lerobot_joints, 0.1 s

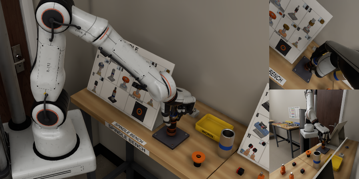R joints 18 3 132 50 42 -113, 517 -10 98, 2 2 -100, 80 59 3, 27, tips 22 41 176, 34 89 178, 9 90 177, -14 58 85, -30 58 77. Torso joints 579. Base. Camera 23 -1036 1078, 25 76 -60, 95 -31 1
{"j1.pos": 17.5, "j2.pos": 3.1, "j3.pos": 132.5, "j4.pos": 50.1, "j5.pos": 41.6, "j6.pos": -113.2, "grip.pos": 19, "thumb_x.pos": 21.5, "thumb_y.pos": 41.3, "thumb_z.pos": 176.2, "index_x.pos": 34.0, "index_y.pos": 88.6, "index_z.pos": 178.0, "middle_x.pos": 8.9, "middle_y.pos": 89.8, "middle_z.pos": 177.4, "ring_x.pos": -13.6, "ring_y.pos": 57.8, "ring_z.pos": 84.8, "little_x.pos": -30.0, "little_y.pos": 57.6, "little_z.pos": 76.7, "t1.pos": 578.6, "forward.pos": 0.0, "left.pos": 0.0, "turn_left.pos": 0.0}

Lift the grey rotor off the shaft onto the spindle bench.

{"j1.pos": 17.5, "j2.pos": 3.0, "j3.pos": 132.3, "j4.pos": 49.9, "j5.pos": 41.7, "j6.pos": -112.9, "grip.pos": 9, "thumb_x.pos": 22.5, "thumb_y.pos": 58.0, "thumb_z.pos": 172.2, "index_x.pos": 32.6, "index_y.pos": 80.3, "index_z.pos": 175.8, "middle_x.pos": 8.6, "middle_y.pos": 82.2, "middle_z.pos": 174.6, "ring_x.pos": -14.6, "ring_y.pos": 58.9, "ring_z.pos": 80.8, "little_x.pos": -30.0, "little_y.pos": 58.6, "little_z.pos": 73.7, "t1.pos": 578.6, "forward.pos": -0.2, "left.pos": 0.1, "turn_left.pos": 0.0}
